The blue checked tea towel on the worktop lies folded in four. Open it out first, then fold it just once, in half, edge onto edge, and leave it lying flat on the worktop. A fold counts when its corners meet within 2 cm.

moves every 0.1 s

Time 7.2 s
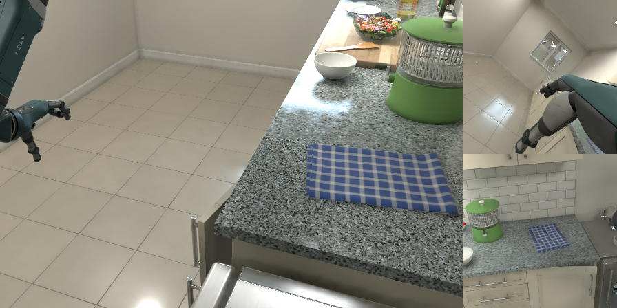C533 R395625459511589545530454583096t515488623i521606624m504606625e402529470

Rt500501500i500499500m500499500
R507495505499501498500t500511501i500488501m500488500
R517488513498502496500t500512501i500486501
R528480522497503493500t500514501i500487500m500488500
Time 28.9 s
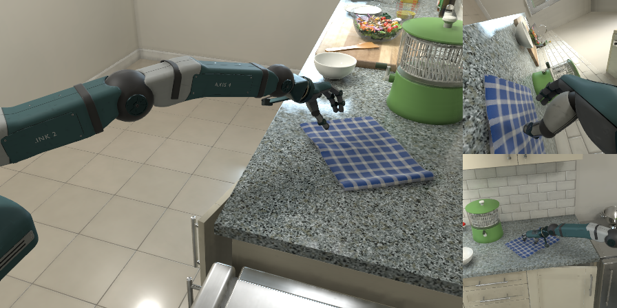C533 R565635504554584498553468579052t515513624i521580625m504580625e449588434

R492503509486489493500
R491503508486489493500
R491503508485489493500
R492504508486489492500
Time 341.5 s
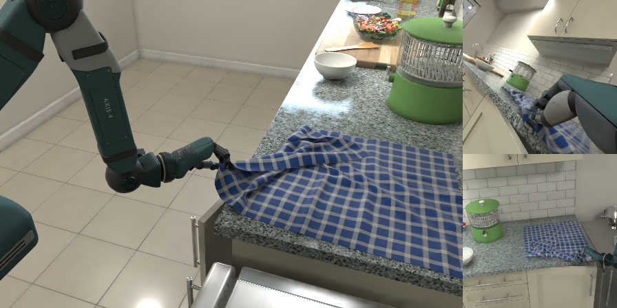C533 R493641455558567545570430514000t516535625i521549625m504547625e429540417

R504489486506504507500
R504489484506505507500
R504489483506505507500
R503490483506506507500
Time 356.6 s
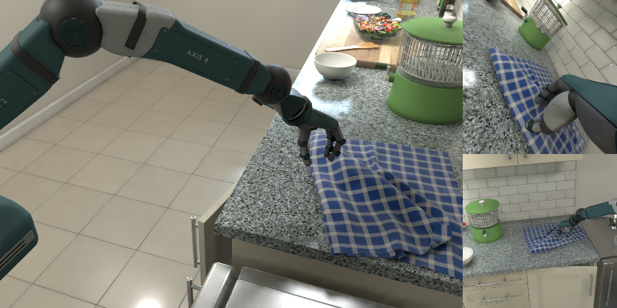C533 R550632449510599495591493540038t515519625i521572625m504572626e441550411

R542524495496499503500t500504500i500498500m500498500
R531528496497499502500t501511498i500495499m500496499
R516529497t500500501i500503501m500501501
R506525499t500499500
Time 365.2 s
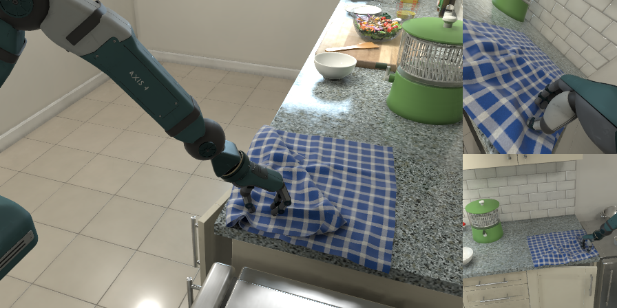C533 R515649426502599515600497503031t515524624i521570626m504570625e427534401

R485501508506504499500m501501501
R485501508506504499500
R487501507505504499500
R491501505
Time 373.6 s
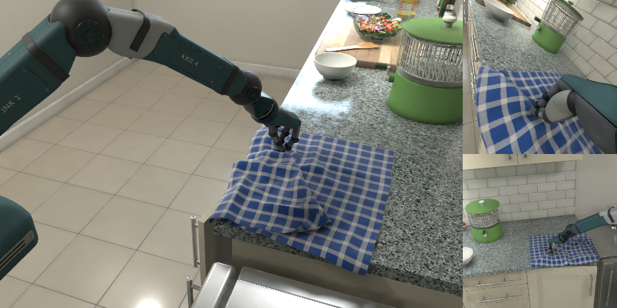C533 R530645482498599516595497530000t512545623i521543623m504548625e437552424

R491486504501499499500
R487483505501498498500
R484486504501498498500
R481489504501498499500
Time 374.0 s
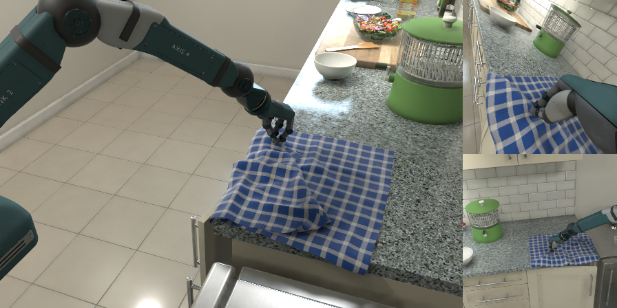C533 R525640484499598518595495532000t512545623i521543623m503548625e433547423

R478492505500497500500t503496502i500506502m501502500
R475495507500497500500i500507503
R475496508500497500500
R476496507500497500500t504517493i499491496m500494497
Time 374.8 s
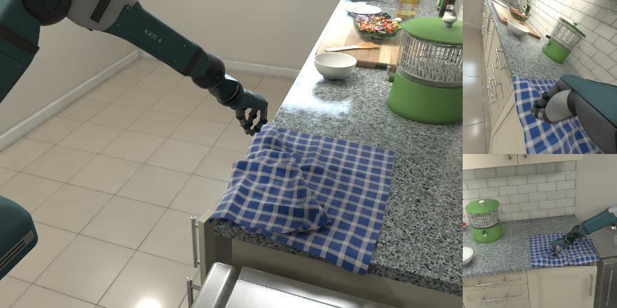C533 R509636487499598518593494538000t512543624i521547624m504550625e424539422

Rt504511496i499496498m501497498
Rt504513496i499495498m500496498
Rt504514495
Ri499494497
Rt504510496i499497498m500497498
Rt504509497
Rt504511496
Rt505517493i499492496m501495497
Rt506520492i499491495m501494497
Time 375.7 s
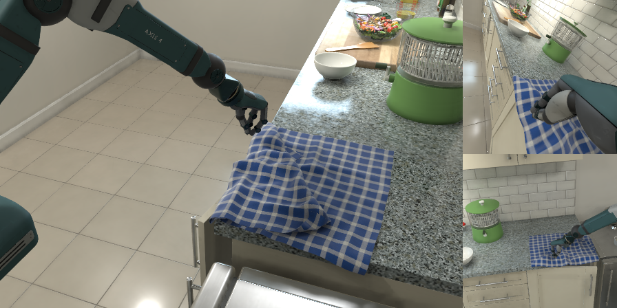C533 R510636488498598518593495538000t511543624i520546624m504550625e424539422

Rt506523490i499489494m501493496
Rt507527487i499486492m501491495
Rt508533482i499480489m501488494
Rt508532481i497481489m502487493
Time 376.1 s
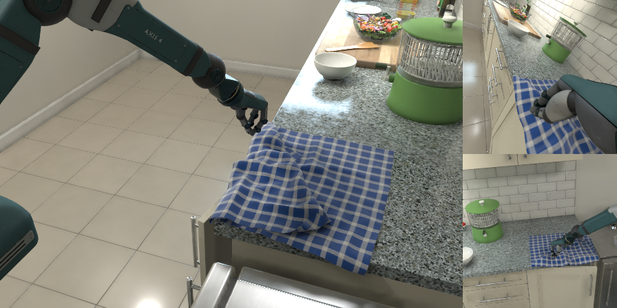C533 R510636488498598518593495538000t512547623i522545623m505551626e424539422

Ri497481489
Rt507529484i498483490m499486492
R508500499499501500500t507522488i499488493m503491494
R522499498499502501500t504495500i501511502m500509500
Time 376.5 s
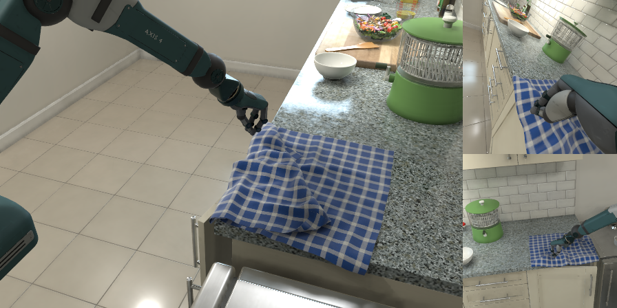C533 R510636488498598518593495537000t512549622i521545623m506552626e425539422

R536499496498504503500t503466504i503538504m499534501
R544498495498505503500t502457504i501541503m500537500
R544502494498504503500t503458502
R538510495498504502500t501477499i499517498m500512498
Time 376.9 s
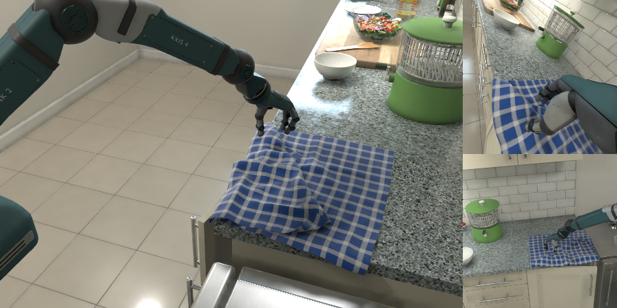C533 R526636486495599515595500532059t514512625i522584627m504588626e434548424

R526518496499503502500
R513524497
R503523497m500501500
R500519498
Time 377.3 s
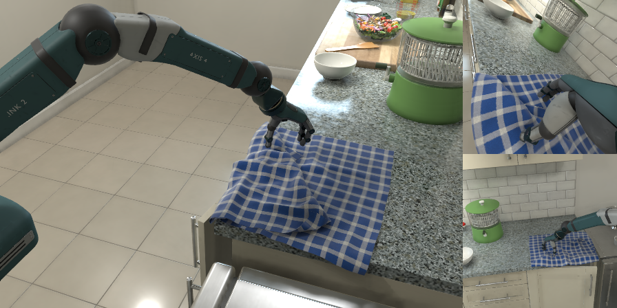C533 R533644485493599514595503530075t515501624i522592625m504592625e440557425

R501512499
hold
hold
hold
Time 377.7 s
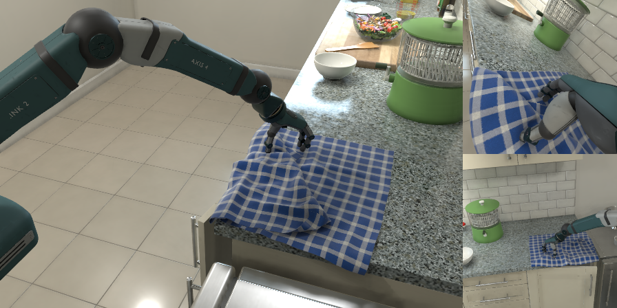C533 R533647484493599514596502529076t515501624i522592625m504592626e441558426

R500500500
Rt500506500i499495500m500495500
R499500499
R498499499i500495500m500495500
R497499499t500505500i500495500m500495500
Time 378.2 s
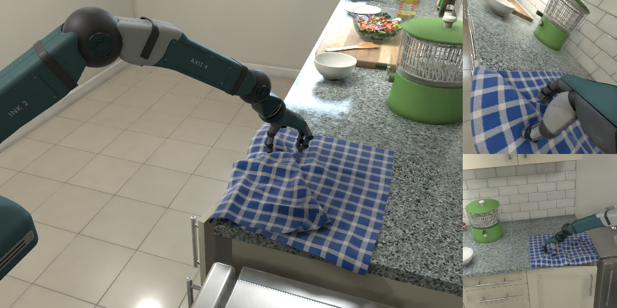C533 R533647484494599514596502529065t515507624i521587625m504587626e441557425

R497500499t500505500i500495500m500495500
R497500499t500505500i500495500m500495500
R497500499t500505500i500495500m500495500
R497500500t500504500i500495500m500495500
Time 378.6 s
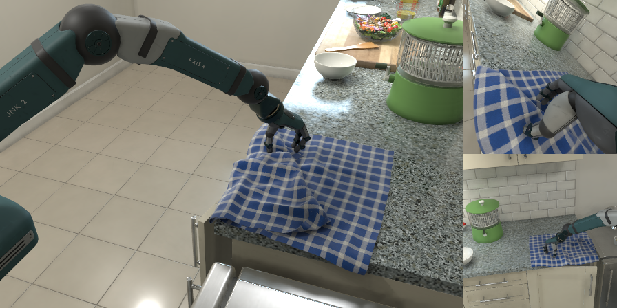C533 R532647484493599514596502530053t515512624i521580625m504580626e440556425

R497500500t500504500i500495500m500495500
R498500500t500504500i500495500m500494500
R498499499t500504500i500495500m500494500
R498499500t500504500i500495500m500494500
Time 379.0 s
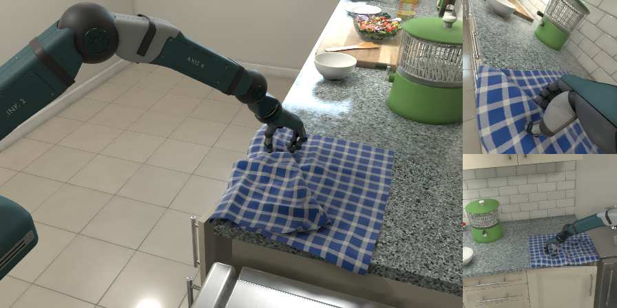C533 R531647484493599514595502530042t515517624i521574625m504573626e439556425

R497499500t500504500i500495500m500494500
R497500499500499500500t500504500i500495500m500494500
Rt500504500i500495500m500494500
Rt500504500i500495500m500494500
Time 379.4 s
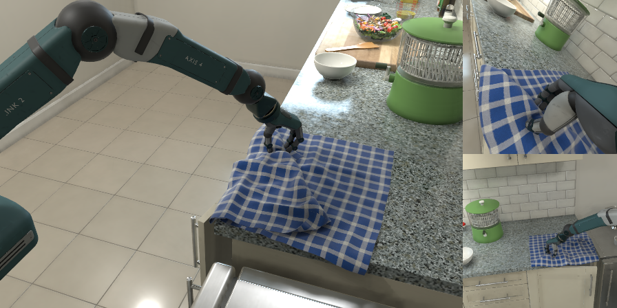C533 R530647483494599514595502530031t515521624i521568625m504566626e439555425

R500501500500500500500t500505500i500495500m500494500
Rt500505500i500495500m500494500
Rt500505500i500494500m500494500
Rt500505500i500494500m500494500
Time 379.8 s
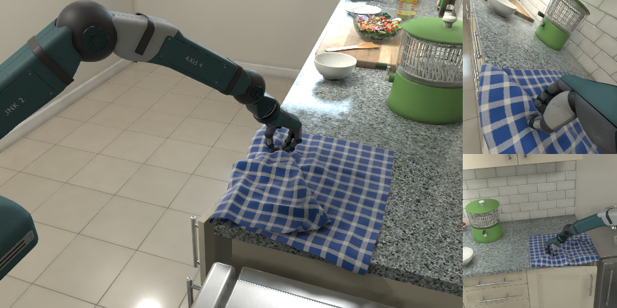C533 R530647483494599514595502530018t516527624i521561626m504559626e439555425

Rt500505500i500494500m500494499
Rt500505500i500494500m500494499
Rt499505500i500494500m500494500
Rt499505500i500494500m500495500
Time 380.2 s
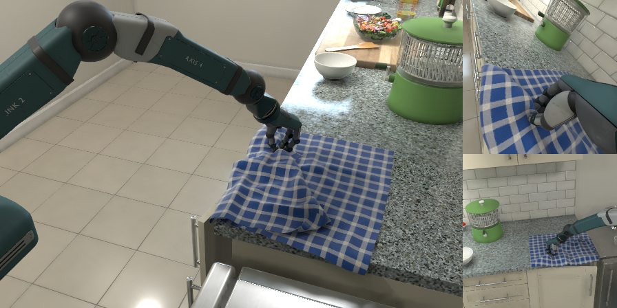C533 R530647483494599514595502530006t515532625i521554626m504552626e439555425

Rt499506500i500493499m500494500
Rt500506499i500493498
Rt500507499
Rt500507500
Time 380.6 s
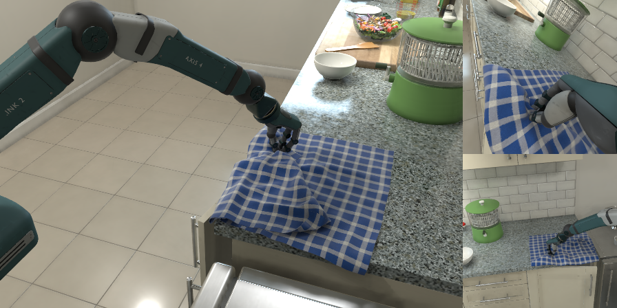C533 R530647483494599514595502530000t515535625i521550625m504548626e439555425

Rt500504499m500497499
Rt501509497i499494498m500496498
Rt501513496i499491497m501494497
Rm501495497
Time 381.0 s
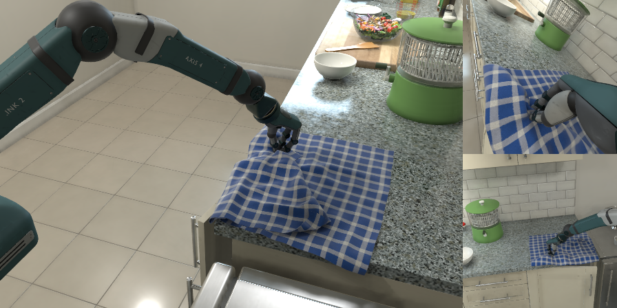C533 R530647483494599514595502530000t515536625i522549625m504548626e439555425

hold
Rt501514495i498490496
Rt503526489i497483492m501491495
Rt505538480i496474486m501486492
Rt506543476i496472483m501484490
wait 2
R496492501501500498500
R492484502502499496500
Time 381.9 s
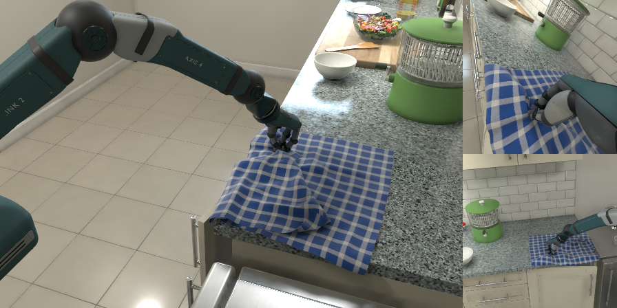C533 R529647484494599515595501530000t515537625i522549625m504548626e438554425

R487480503502498495500
R483483503502498496500
R480487504502498498500
R477490505501498499500
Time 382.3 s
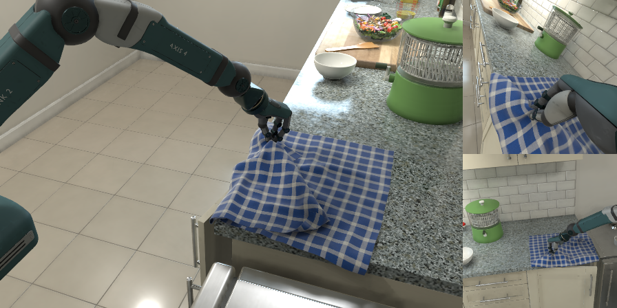C533 R523640485499598518594495533000t515537625i522549625m504548626e432546423

R474493505500497500500
R473495505500497500500
R475495505500497500500
R479496504
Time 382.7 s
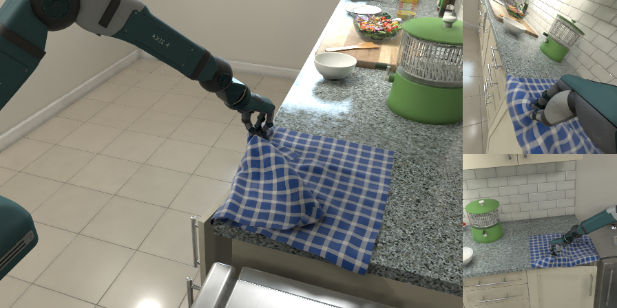C533 R513637487499598518593494536000t515537625i522549625m504548626e426540422

R487498503500498501500
hold
R499500501
hold
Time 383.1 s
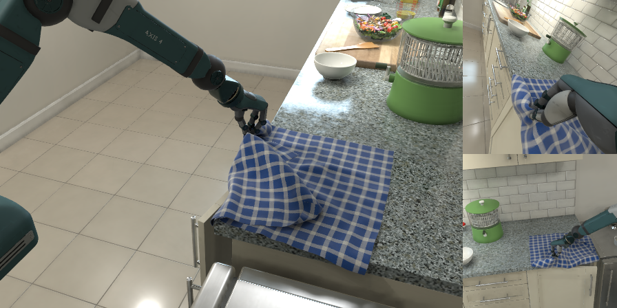C533 R510637487499598518592494538000t515537625i522549625m504548626e424539422

hold
R500500500500500500500
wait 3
R499500499
R495504495
R491509491
R490512489500501500500
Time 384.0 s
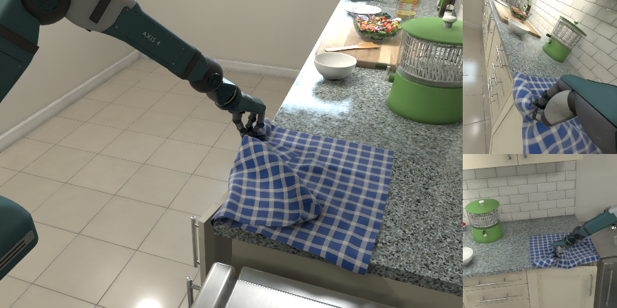C533 R508638485499598518592494538000t515537625i522549625m504548626e424538421

R492512489
R497513491500501500500
R501513493500501500500
R502509496
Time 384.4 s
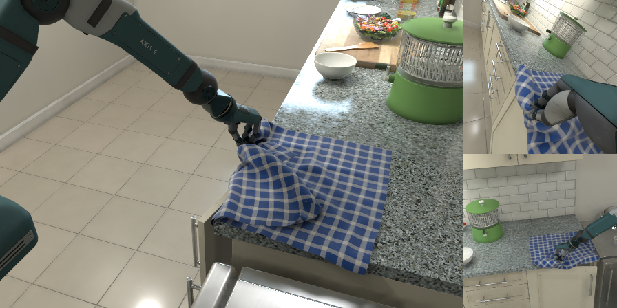C533 R506643482499598518593494536000t515537625i522549625m504548626e424538421

R501504498
hold
hold
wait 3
R501500499
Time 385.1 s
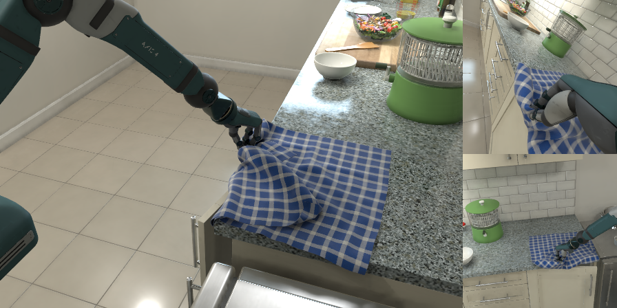C533 R506644481499598518593494536000t515537625i522549625m504548626e425539421

R504500495500501500500
R507500491500502500500
R509499489500503500500
R510499488500503500500
